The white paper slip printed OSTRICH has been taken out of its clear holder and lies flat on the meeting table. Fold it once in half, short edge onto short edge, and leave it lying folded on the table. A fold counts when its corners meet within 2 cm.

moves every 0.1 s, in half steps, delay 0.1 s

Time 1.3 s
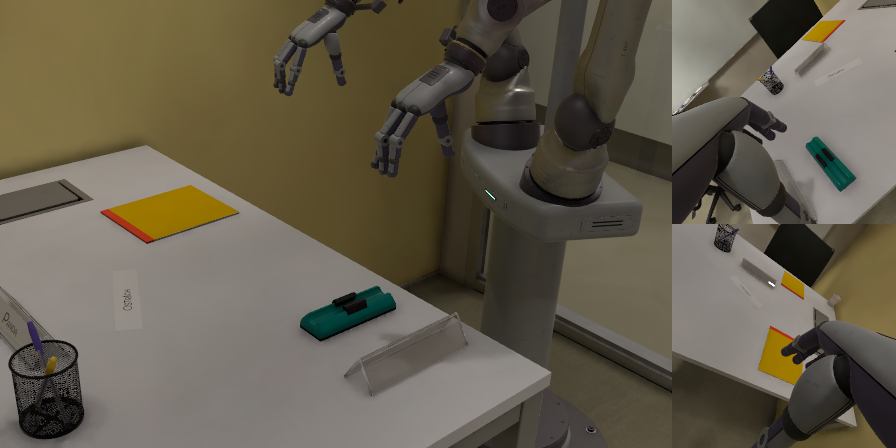C526 R496624674499600500414500449106t516488636i528615637m506616638r482616634 L538620566500600500586500551106t517512636i528385637m505384638r482384634

hold
Lt508496501i500496499m500499500
Lt540471501i501489495m500488499r500496499
Lt563438485i503473485m500473494r498484494
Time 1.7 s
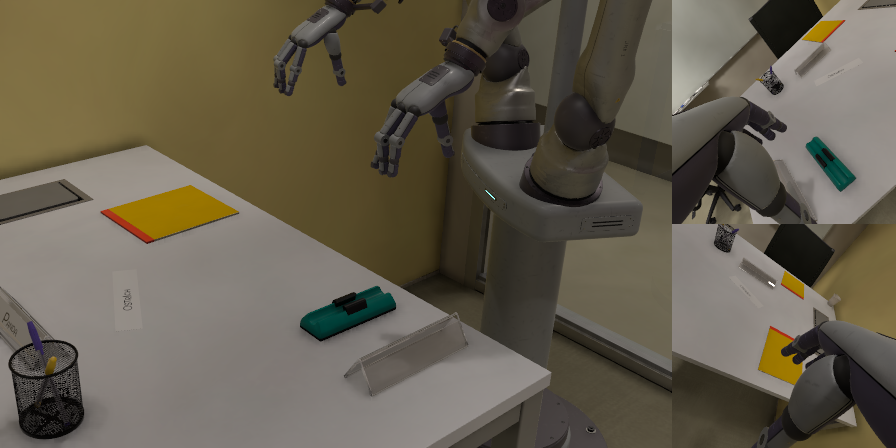C526 R496624674499600500414500449106t516488636i528615637m506616638r482616634 L538620566500600500586500551106t518511636i528384637m506384638r482384634

Lt554411463i504465476m500458482r497470485
Lt511405448i504470474m500461477r497470483
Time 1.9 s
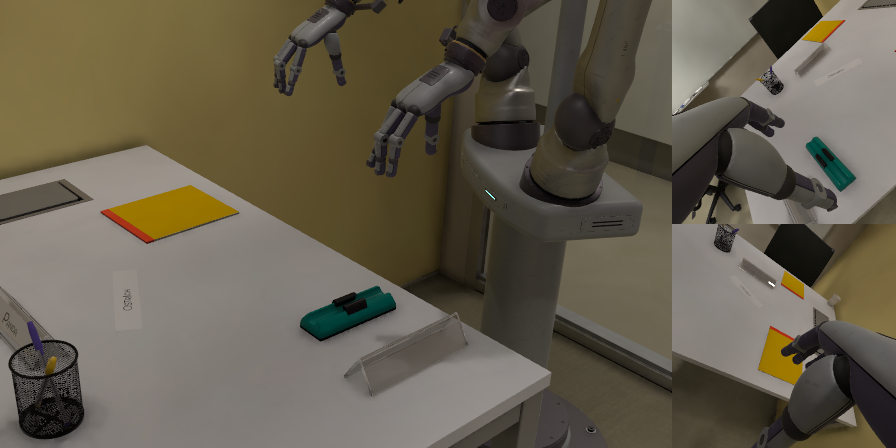C526 R496624674499600500414500449106t516488636i528615637m506616638r482616634 L538620566500600500586500551097t557485636i530372632m506371637r482378632

Lt484434460m500477484r498478484
Lm500488489r499488490
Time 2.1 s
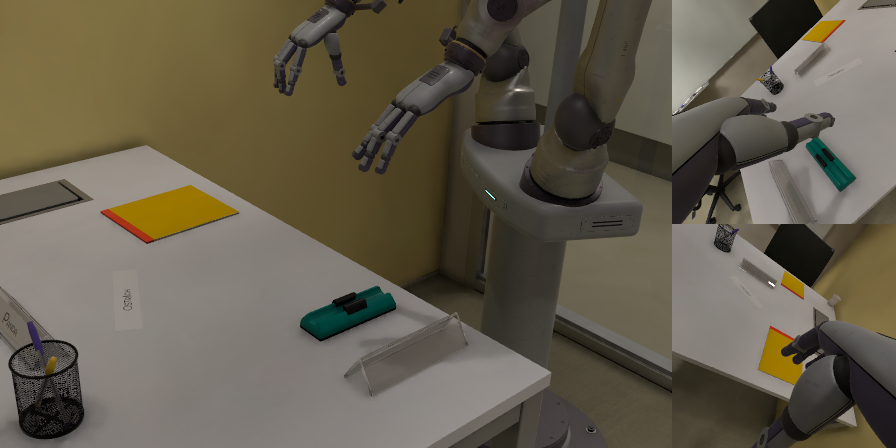C526 R496624674499600500414500449106t516488636i528615637m506616638r482616634 L538620566500600500586500551060t587421603i533348614m505342622r480356621

Lt485488493m500495494r499491491
Lt492494497i500499499
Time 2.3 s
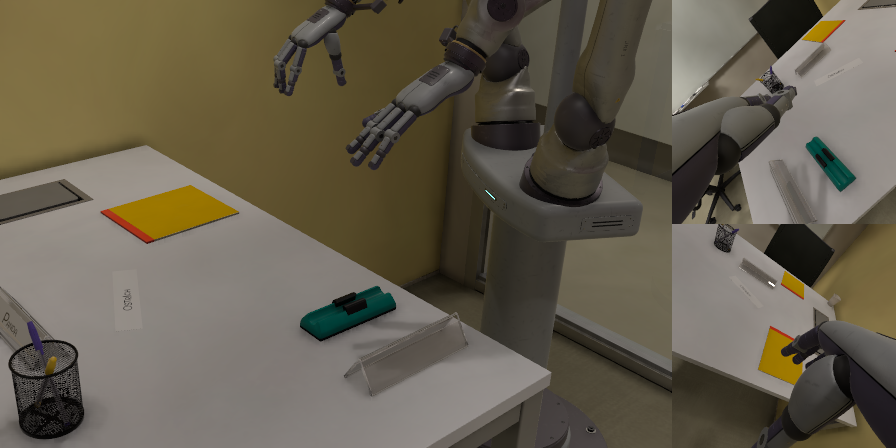C526 R496624674499600500414500449106t516488636i528615637m506616638r482616634 L538620566500600500586500551039t572394586i533342607m506334616r479348614

R493508500500496500500 L487508499498500499500r500496495
R480522502499490502500 L464522498497502498500t498499500
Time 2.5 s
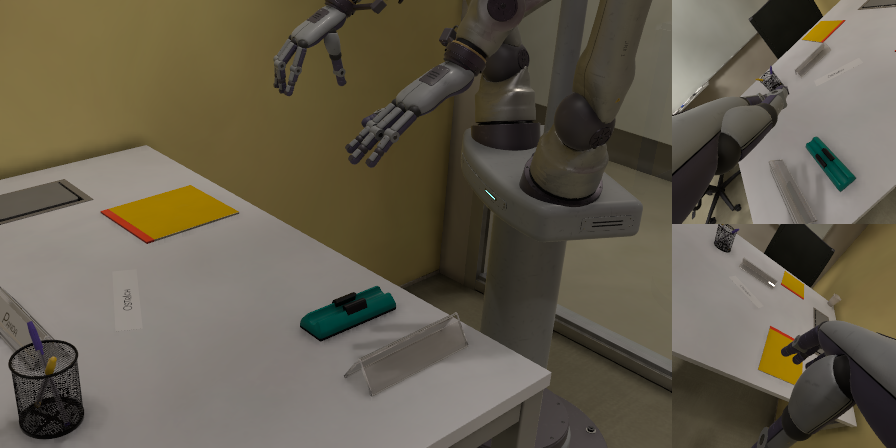C526 R496624674499600500414500449106t516488636i528615637m506616638r482616634 L538620566500600500586500551034t563387582i533342606m506330611r478342608

R466538506500482504500 L441536498495502497500
R460548509499476506500 L425546497493502496500
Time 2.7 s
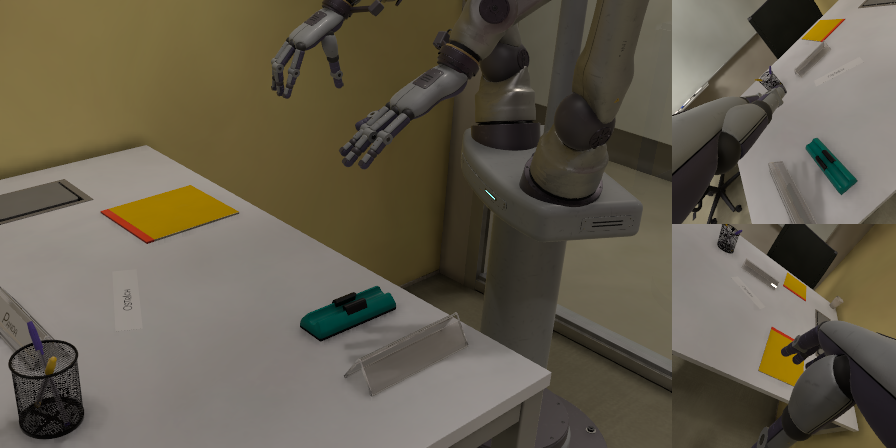C526 R494626674499600500416499446106t516488636i528615637m505616638r482616634 L534622565501600499587500550033t561385582i533341606m506330611r478340606

R459554511497474505500 L416552497491502495500
R461554514495474504500 L412552495491502495500
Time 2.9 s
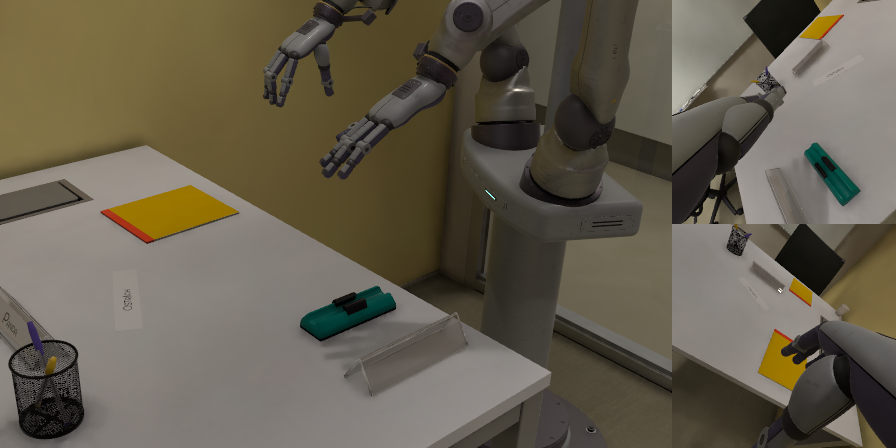C526 R489631675497600500421497439106t516488636i528615637m506616638r482616634 L526627565503600497587499550034t561386582i533341606m506330611r478340606

R465558516495474504500 L410554496493504496500
R469558517495474504500 L412552495492504498500
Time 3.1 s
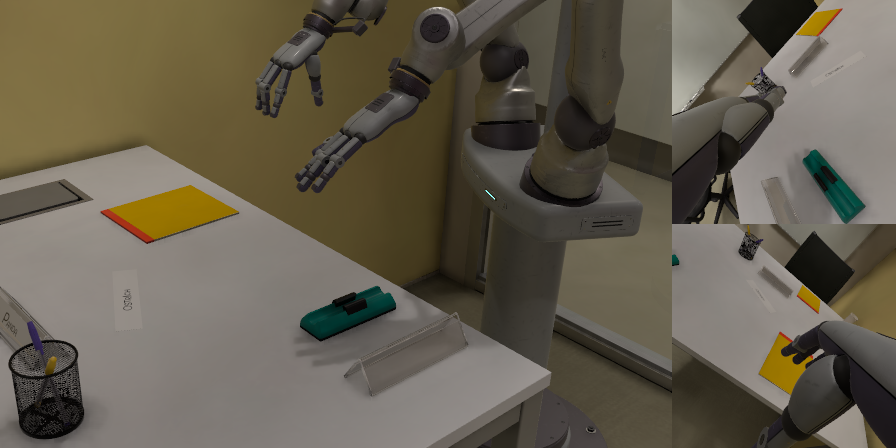C526 R485637676495600498427495431106t516488636i528615637m506616638r482616634 L517633564505600494587498549034t561386582i533341606m505330611r478340606

R475556518494474503500 L414550496490502497500
R479554520492474505500 L412550495490502497500
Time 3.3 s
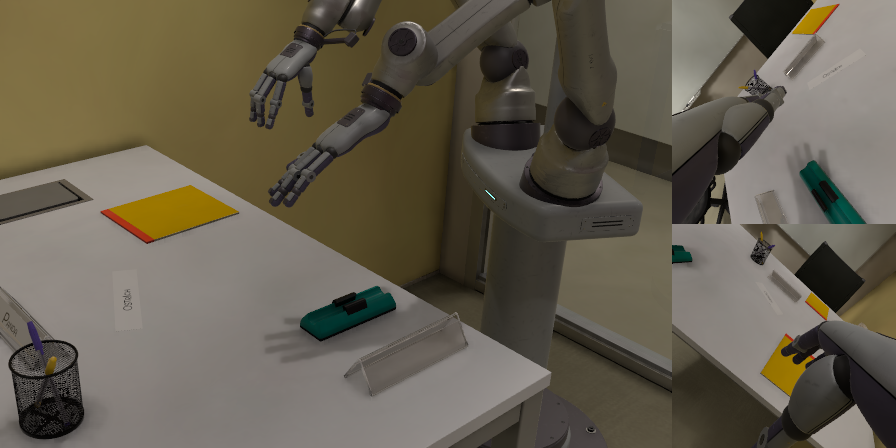C526 R482644678494600496435493424106t516488636i528615637m506616638r482616634 L508639564507599491588498548034t561386582i533341606m505330611r478340606

R482554522490474506500 L411552494490504497500
R488552521490476506500 L415552494490504497500
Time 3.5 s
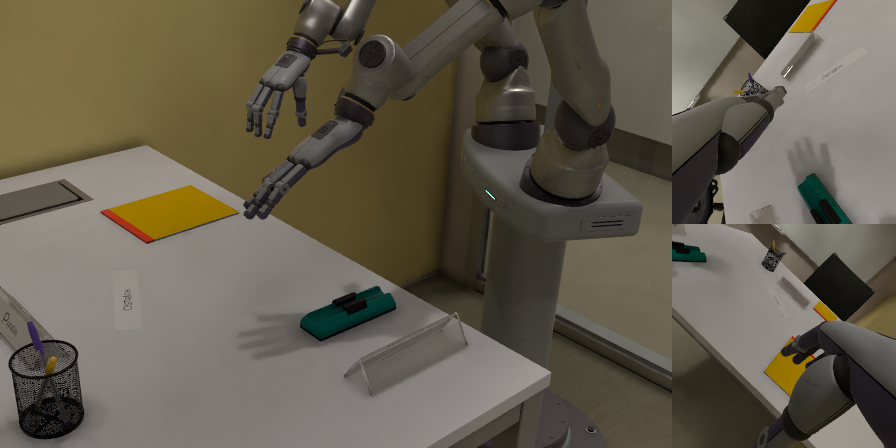C526 R479650680493600493443490418106t516488636i528615637m506616638r482616634 L498645563509599488588498547034t561386582i533341606m506330611r478340606

R493554524489476503500 L411554497491504495500
R497552524488476505500 L414550493493502496500
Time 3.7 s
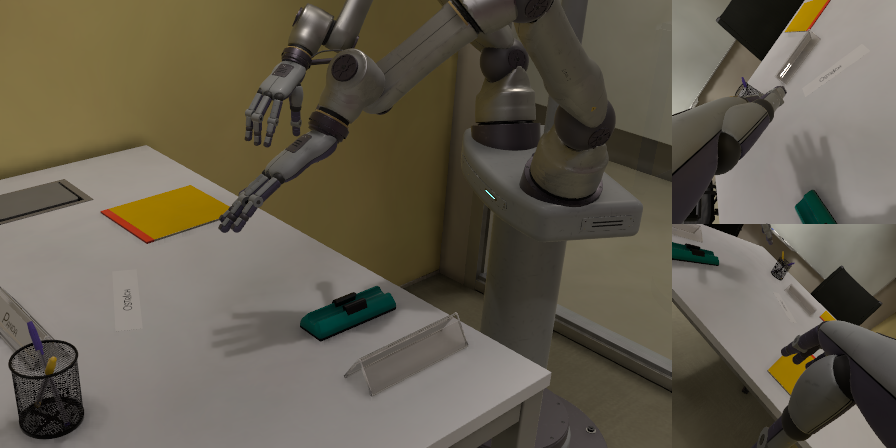C526 R478654682492599489449487415106t516488636i528615637m506616638r482616634 L491649562510598485589498546034t561386582i533341606m505330611r478340606

R501550526486478504500 L414550493490502497500
R505548526484478504500 L412552495490504497500
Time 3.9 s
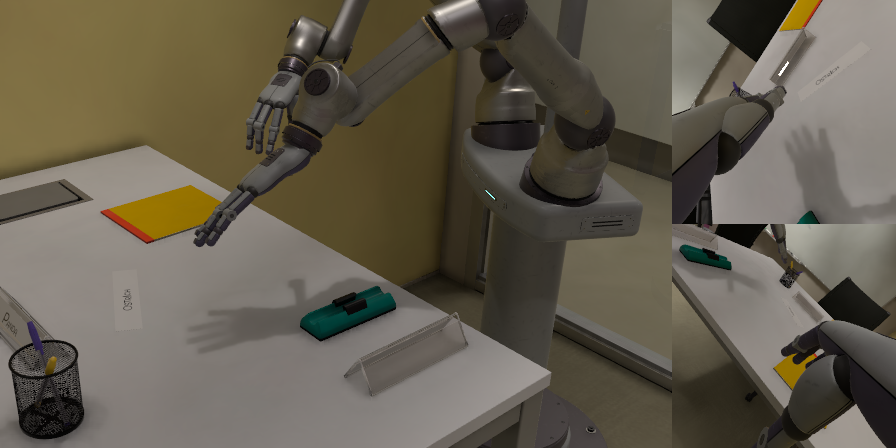C526 R478661685492598483460481410106t516488636i528615637m506616638r482616634 L479656562513598482589497545034t561386582i533341606m505330611r478340606

R509546528484478504500 L410552496490504497500
R514542527484480504500 L412552492490502497500
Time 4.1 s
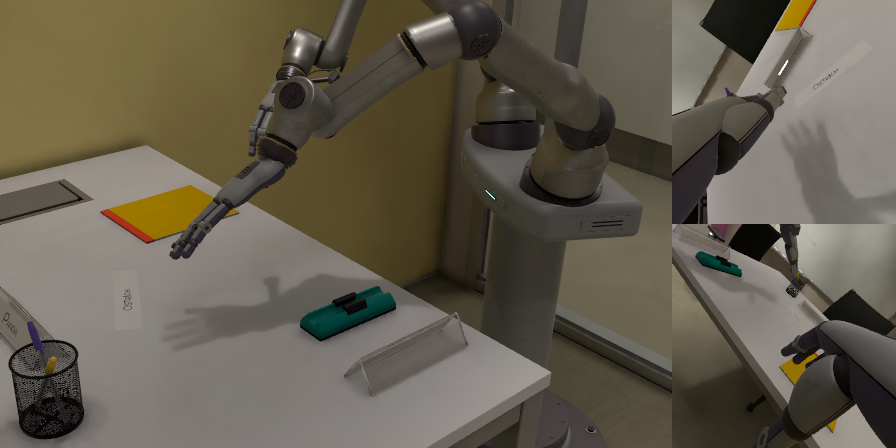C526 R478666687492597477468475409106t516488636i528615637m506616638r482616634 L470662561514597479590497544034t561386582i533341606m506330611r478340606

R514532524484484504500t500502500i500499500r500497500 L424544495492502498500
R512524519486488504500t500508502i500496501m500497500 L442534496493502496500
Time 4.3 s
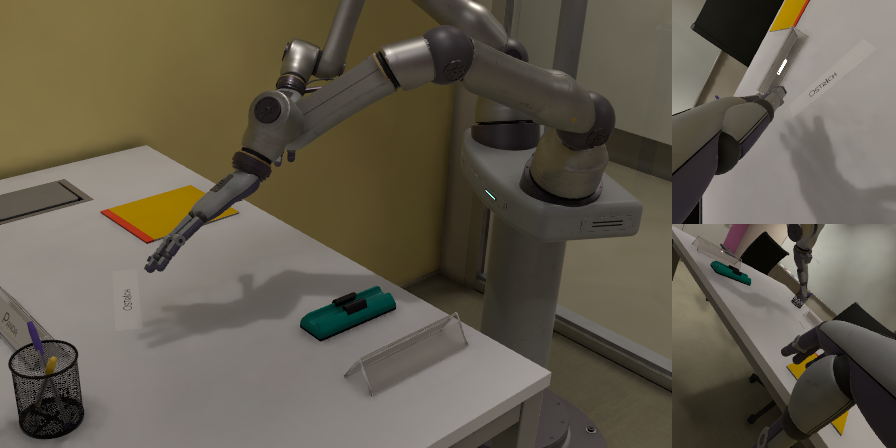C526 R480671690492595470476469408106t516488636i528615637m505616638r482616634 L461668560515596476590497544034t561386582i533341606m505330611r478340606

R507514511492494502500t500502501i500497501 L465518496
L486508501
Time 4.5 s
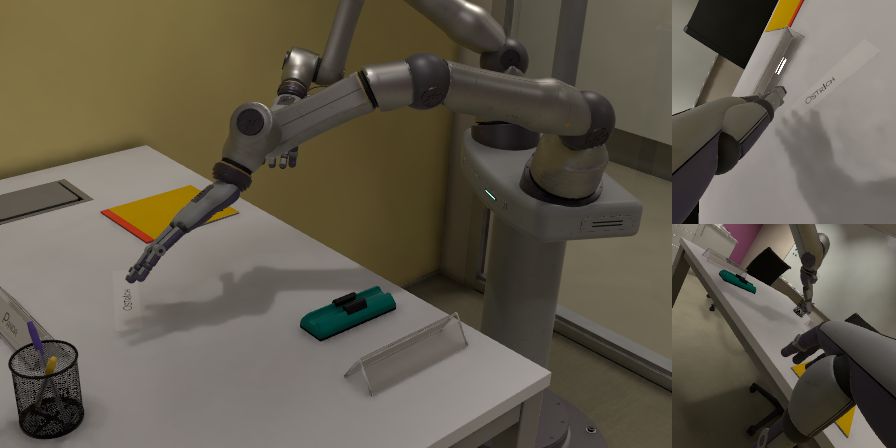C526 R481674692492593465481464409106t517491636i528613638m506615638r483613634 L454672560517595474590496543034t561386582i533341606m505330611r478340606

L497500498
L498500499
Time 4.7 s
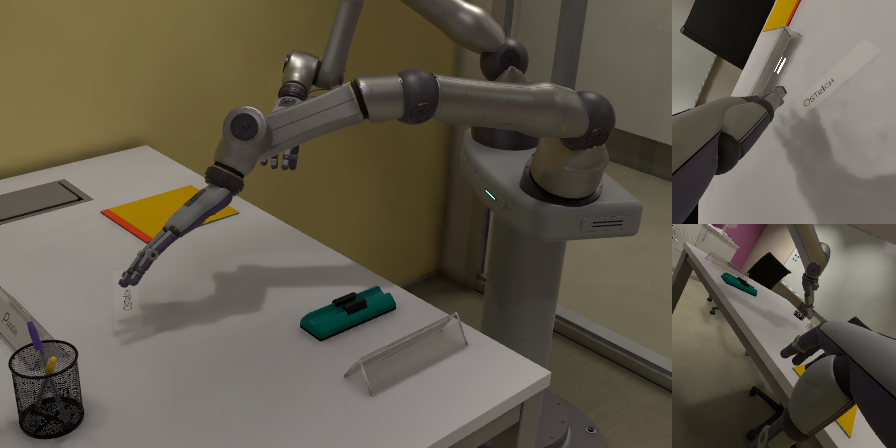C526 R481674692492593463481462409105t516491637i528612638m505613638r483613634 L453673560517595473590496543034t561386582i533341606m506330611r478340606

hold
hold
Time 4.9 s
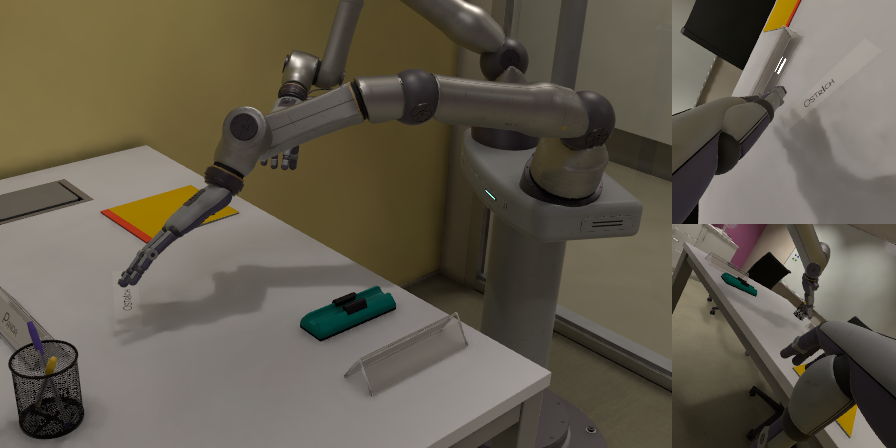C526 R481674692492593463481463409105t517491636i528612638m506613638r483613634 L452673559517595473590496543034t561386582i533341606m506330611r478340606

L499518497503500502500
L497544494510502506500
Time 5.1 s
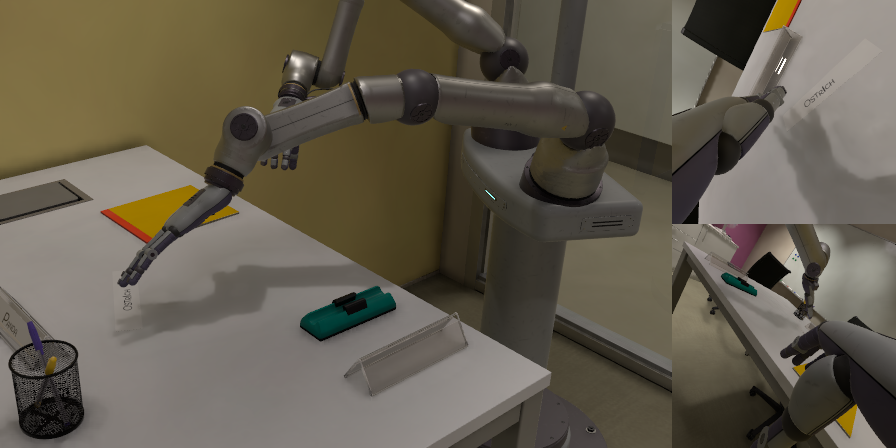C526 R481674692492593463481463409105t517490636i528612638m506613638r483613634 L452673559517595473590497543034t561386582i533341606m505330611r478340606

L496562491515502506500
L495564488515500506500
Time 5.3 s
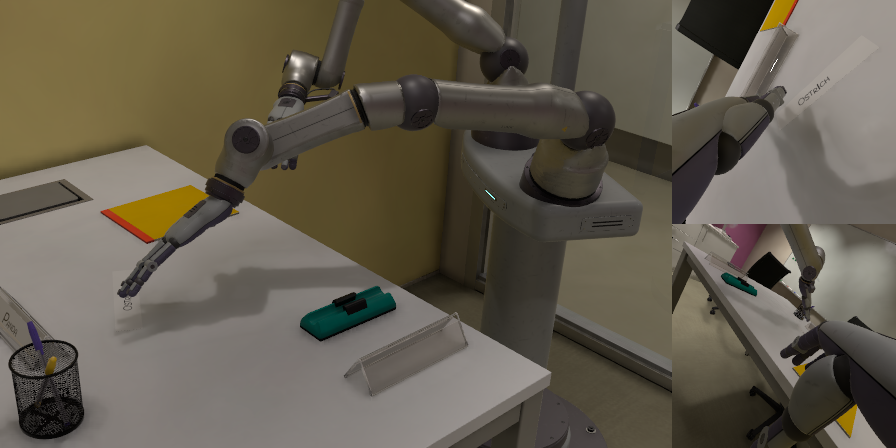C526 R481674692492593463481463409105t517490636i528612638m506613638r483613634 L452679559514596477591497542034t561386582i533341606m505330611r478340606

L495558492509500505500
L498550496
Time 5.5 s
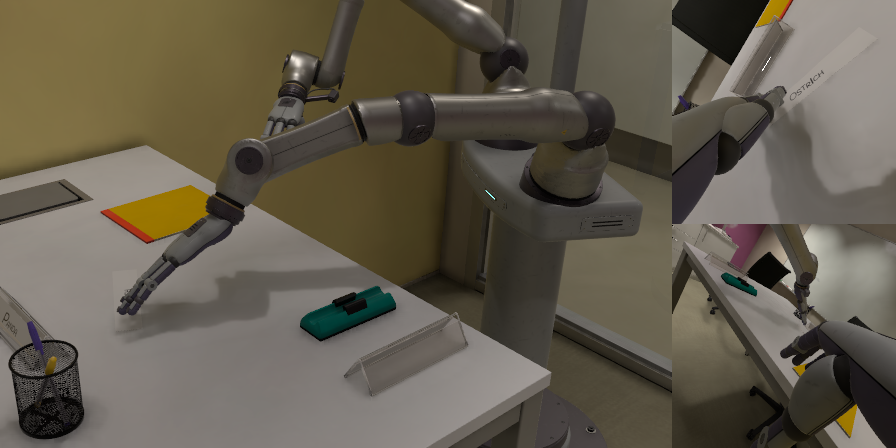C526 R481674692492593463481463409105t517490636i528612638m506613638r483613634 L451686558512598482591496542034t561386582i533341606m506330611r478340606

L498536499502500501500
L500526500
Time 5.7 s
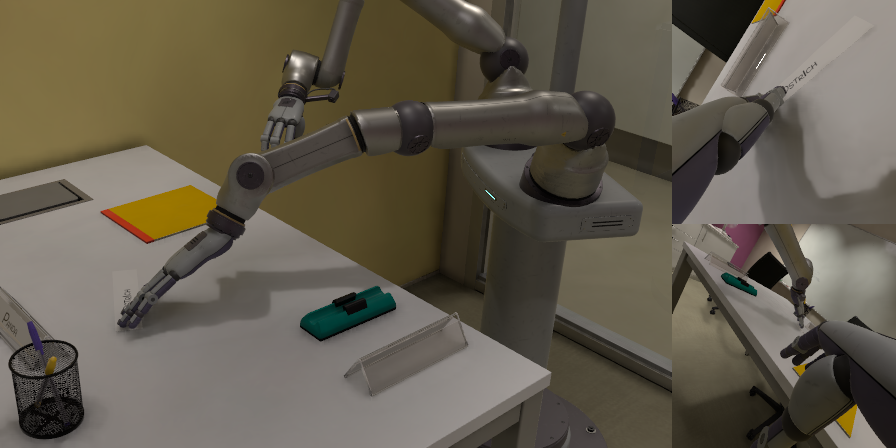C526 R481674692492593463481463409105t517490636i528612638m505613638r483613634 L451691558512598483591497542034t561386582i534341605m506330611r478340606

L502520501
Lm500501502
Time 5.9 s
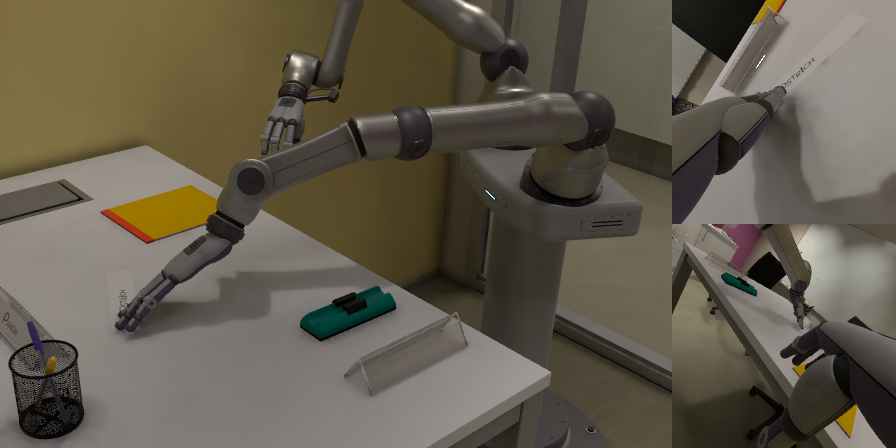C526 R481674692492593463481463409105t517490636i528612638m506613638r483613634 L450692557510598483591499542035t561386582i534339603m506329609r478340606

Li500503503
Lm500502503
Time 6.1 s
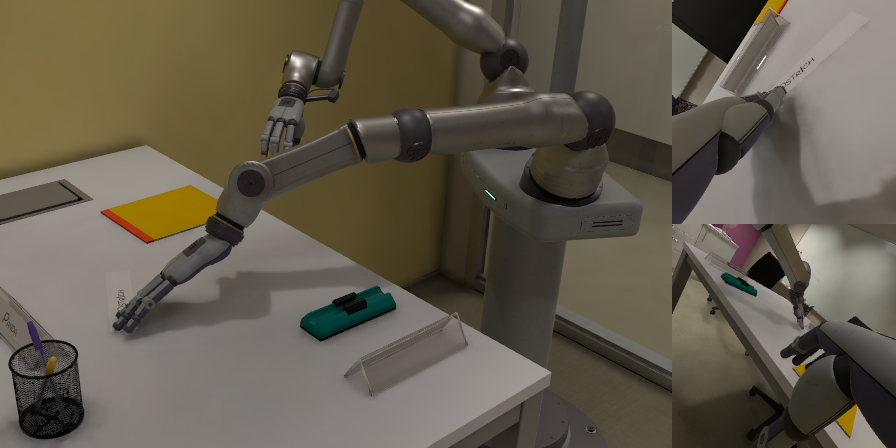C526 R481674692492593463481463409105t517490636i528612638m506613638r483613634 L450693557509598482591499542036t561386582i534339603m506328609r478340606

hold
Li499504504
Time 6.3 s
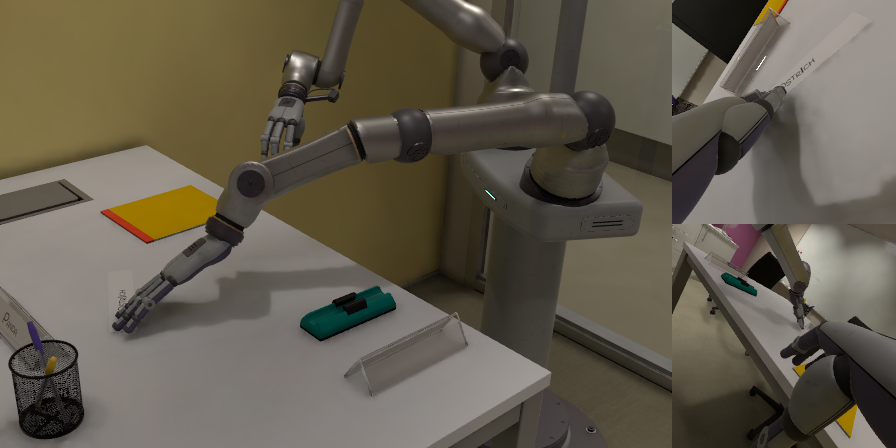C526 R481674692492593463481463409105t517490636i528612638m505613638r483613634 L450693557509598482591500542036t561386582i534339602m506328609r478340606

Li499504505
L520506514501502494500i499505506
